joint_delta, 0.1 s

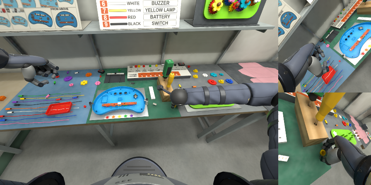R joints 89 47 -111 124 45 -93 124, 470 -225 21, 0 0 -100, 76 -65 0, 24, tips 15 28 125, 23 68 125, 6 66 125, -10 40 66, -21 39 60. L joints 83 90 -54 124 93 -79 21, 421 360 268, 0 0 -100, -97 25 0, 7, tips 17 -31 106, 18 -63 108, 7 -43 74, -10 -41 66, -22 -39 59. Torso joints 605. Base. Head 0 49. Camera 128 0 534, 66 0 -75, 0 -100 0

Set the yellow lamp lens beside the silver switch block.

R500500500500500500500493t500503500i500496500m500496500r500500499l500500501 L500500500500500500500501t500500500i500500501m500500499r500500500l500500499 B500500500 E500499
